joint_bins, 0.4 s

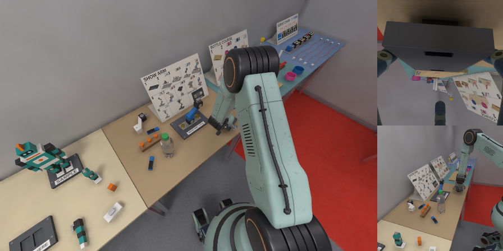R joints 9 47 115 53 -41 -73, 501 -222 67, 43 -61 -66, 90 28 33, 118, tips 0 -69 146, 58 35 147, -55 32 147. Torso joints 262. Base. Camera 42 188 780, 55 -18 -82, -30 -95 0

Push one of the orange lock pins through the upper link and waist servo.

126 122 133 130 128 127 202 128 129 128 128 127 128 128 128 128 128 128 128 128
